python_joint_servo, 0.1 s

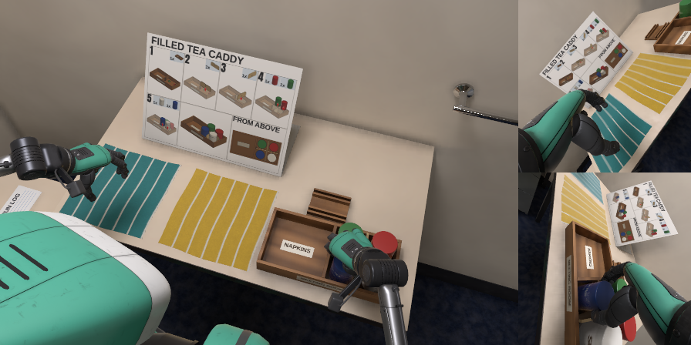R joints -14 61 17 122 74 -61 -39, 432 -334 80, 21 -16 -97, 61 79 0, 54, tips 16 11 125, 23 80 126, 6 80 125, -10 43 56, -22 42 51. L joints 87 87 -78 138 71 -60 34, 410 220 183, 1 0 -100, -93 38 0, 70, tips 15 -4 125, 24 -89 125, 6 -89 126, -10 -41 66, -22 -39 60. Torso joints 249. Base. Camera -45 -283 1072, 54 17 -82, 30 -95 0
right.servo_j([-0.241, 1.065, 0.303, 2.123, 1.286, -1.058, -0.681])
right.gripper.move(0.054)
right.move_thumb(0.016, 0.011, 0.125)
right.move_index(0.023, 0.080, 0.126)
right.move_middle(0.006, 0.080, 0.125)
right.move_ring(-0.010, 0.043, 0.056)
right.move_little(-0.022, 0.042, 0.051)
left.servo_j([1.521, 1.513, -1.363, 2.412, 1.241, -1.048, 0.601])
left.gripper.move(0.070)
left.move_thumb(0.015, -0.004, 0.125)
left.move_index(0.024, -0.089, 0.125)
left.move_middle(0.006, -0.089, 0.126)
left.move_ring(-0.010, -0.041, 0.066)
left.move_little(-0.022, -0.039, 0.060)
torso.move(0.249)
base.move(0.000, 0.000, 0.000)

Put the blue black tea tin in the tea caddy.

right.gripper.move(0.056)
right.move_thumb(0.016, 0.009, 0.125)
right.move_index(0.024, 0.082, 0.126)
right.move_middle(0.006, 0.081, 0.125)
right.move_ring(-0.010, 0.043, 0.055)
right.move_little(-0.021, 0.041, 0.052)
left.move_index(0.024, -0.088, 0.125)
left.move_ring(-0.010, -0.041, 0.065)
left.move_little(-0.021, -0.039, 0.060)
